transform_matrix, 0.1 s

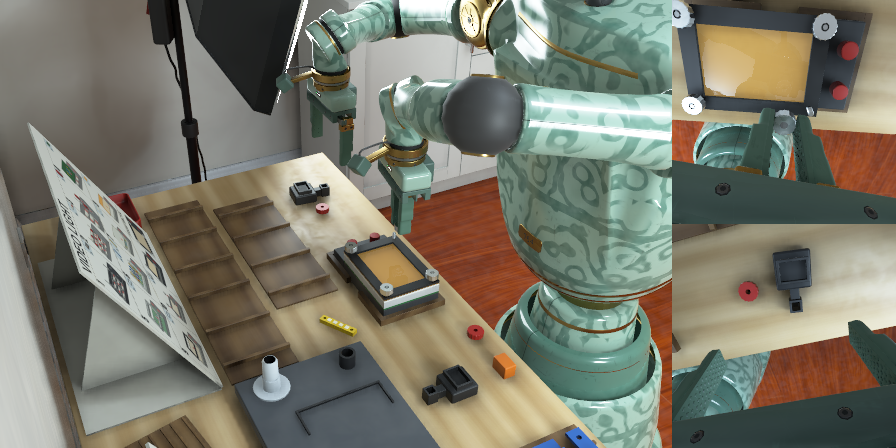R 346 -366 118, 1 0 -100, 2 -100 0, 110. L 338 -106 102, 1 0 -100, -13 -99 0, 18. Base. Camera 871 808 825, -34 -75 -57, -91 42 -1
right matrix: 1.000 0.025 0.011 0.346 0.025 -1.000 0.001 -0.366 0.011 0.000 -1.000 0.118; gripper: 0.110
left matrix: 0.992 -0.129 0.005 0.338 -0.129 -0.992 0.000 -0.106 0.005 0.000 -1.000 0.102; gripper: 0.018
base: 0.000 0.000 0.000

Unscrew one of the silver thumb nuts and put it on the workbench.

right matrix: 1.000 0.024 0.010 0.347 0.024 -1.000 0.000 -0.366 0.010 0.001 -1.000 0.118
left matrix: 0.908 -0.419 0.007 0.348 -0.419 -0.908 0.007 -0.054 0.003 -0.010 -1.000 0.103; gripper: 0.010
